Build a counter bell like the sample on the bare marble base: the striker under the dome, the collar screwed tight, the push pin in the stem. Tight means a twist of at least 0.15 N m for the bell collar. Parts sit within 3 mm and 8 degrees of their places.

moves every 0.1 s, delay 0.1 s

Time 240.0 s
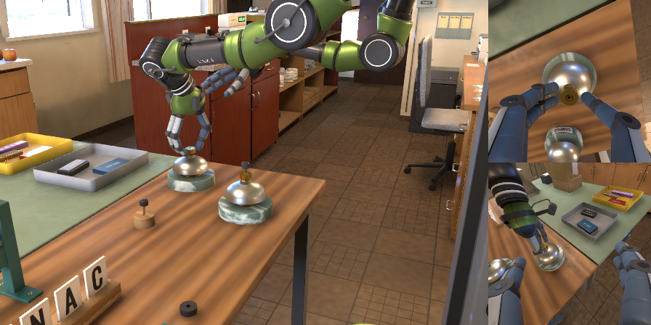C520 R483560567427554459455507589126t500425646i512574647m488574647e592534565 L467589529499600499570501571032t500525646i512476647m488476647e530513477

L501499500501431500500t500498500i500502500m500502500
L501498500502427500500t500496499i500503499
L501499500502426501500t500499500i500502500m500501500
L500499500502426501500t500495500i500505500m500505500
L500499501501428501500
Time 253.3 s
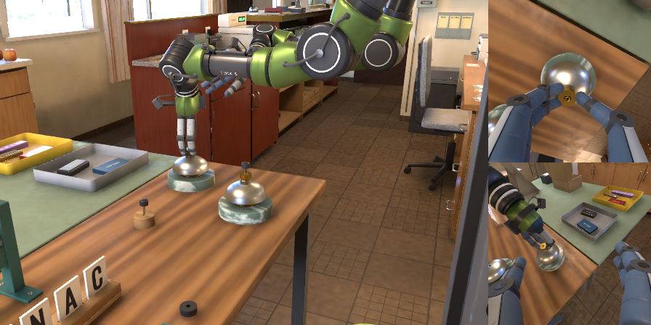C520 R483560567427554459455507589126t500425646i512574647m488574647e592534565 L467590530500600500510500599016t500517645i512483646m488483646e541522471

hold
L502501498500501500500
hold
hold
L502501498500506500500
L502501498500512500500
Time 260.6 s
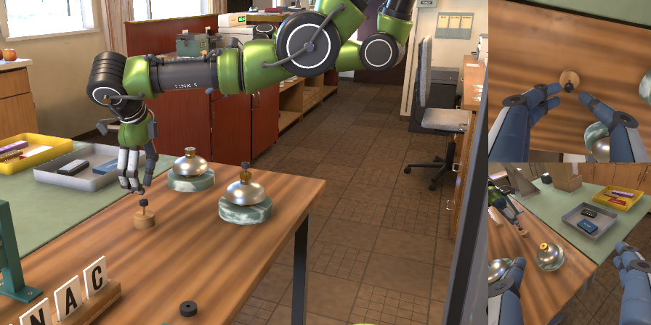C520 R483560567427554459455507589126t500425646i512574647m488574647e592534565 L449590473500600500533500594025t500522645i512480646m488480646e528517451

hold
hold
L502509500
L503518499
L503525499500500499500
L502525499
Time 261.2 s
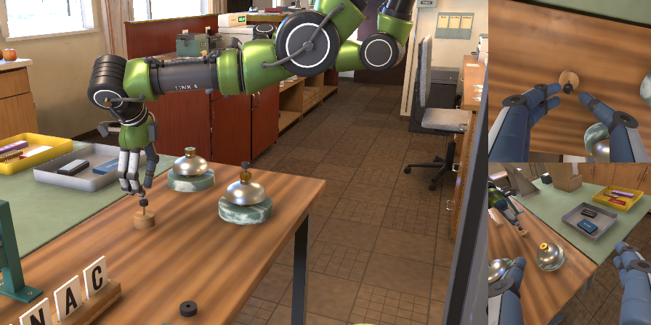C520 R483560567427554459455507589126t500425646i512574647m488574647e592534565 L449593473500600500533500594025t500522645i512480646m488480646e527517451

L502518499
hold
hold
Lt500496500i500503500m500504500
Lt500495500i500504501m500505500
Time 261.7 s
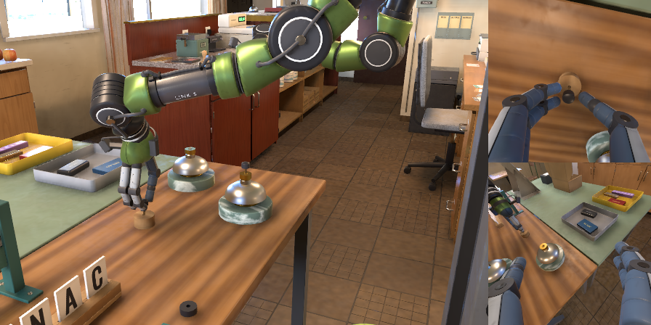C520 R483560567427554459455507589126t500425646i512574647m488574647e592534565 L449599473501600500533500594025t500522645i512480646m488480646e525515451

Lt500495500
Lt500495500i500504500m500505500
Lt500495500i500506500m500505500
Lt500495500m500505500
Lt500495500i500505500m500505500
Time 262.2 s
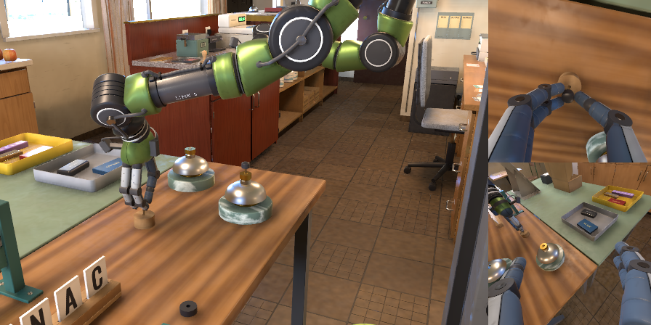C520 R483560567427554459455507589126t500425646i512574647m488574647e592534565 L449599473500600500533500594011t500514646i512486647m488487647e525515451

Lt500498499i500502499m500502499
Lt500494497i500505498m500504498
Lt500490495i500508496m500507496
Lt500489495
Li500509497m500508497
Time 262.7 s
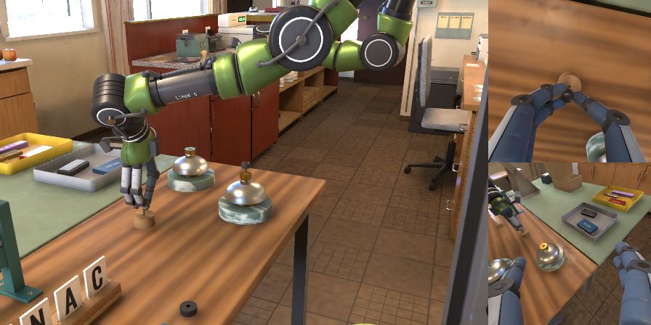C520 R483560567427554459455507589126t500425646i512574647m488574647e592534565 L449599473500600500533500594007t500512645i512487647m488488646e525515451

L501497500
L501487500i500509497
L501477500
L502469500
L502467500
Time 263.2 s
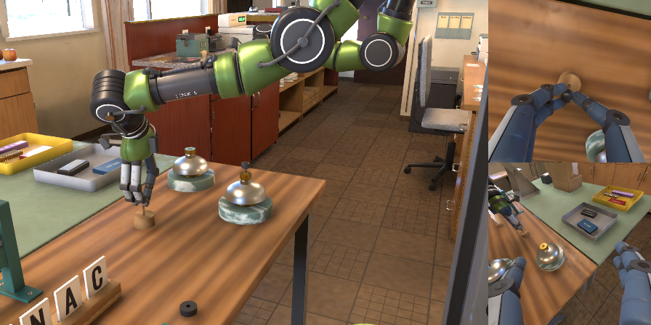C520 R483560567427554459455507589126t500425646i512574647m488574647e592534565 L449595473500600500533500594007t500512645i512487647m488488646e527517451

L502476500
hold
L501494500
hold
hold
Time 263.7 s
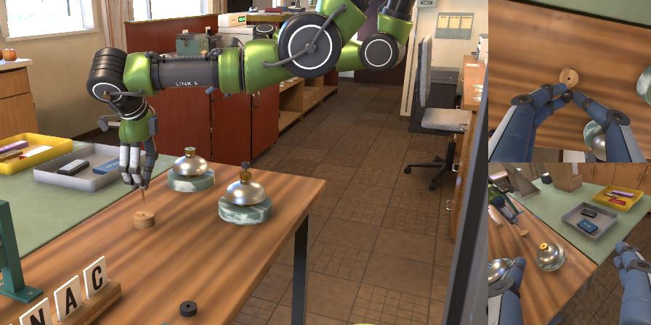C520 R483560567427554459455507589126t500425646i512574647m488574647e592534565 L449588473500600500533500594007t500512645i512487647m488489646e529518451

hold
L504496510
L508493521499500501500
L513489536498500501500
L517486548
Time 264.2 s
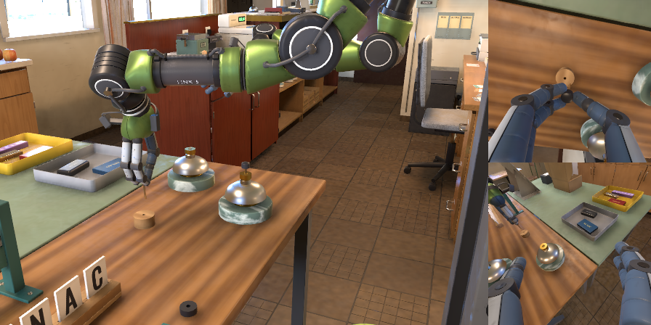C520 R483560567427555459455507589126t500425646i512574647m488574647e592534565 L451586478500600499533501594007t500512645i512487647m488489646e531519453

L519483556498500500500
L521482561498500500500
L521482563498500500500
L522481564498500500500
L522481564498500500500
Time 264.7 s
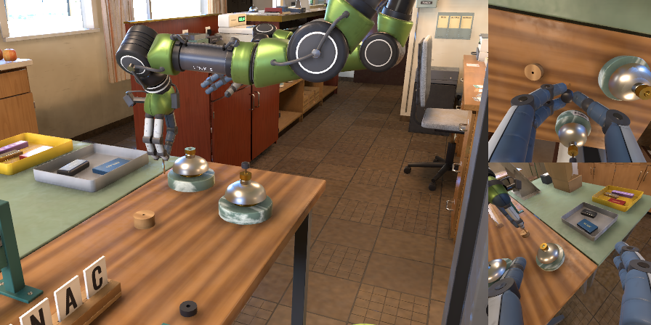C520 R483560567427554459455507589126t500425646i512574647m488574647e592534565 L458580501500600496533504594007t500512645i512487647m488489646e536521462

L522481564498500500500
L521482562498500501500
L519484557498500501500
L516492546
L512501532
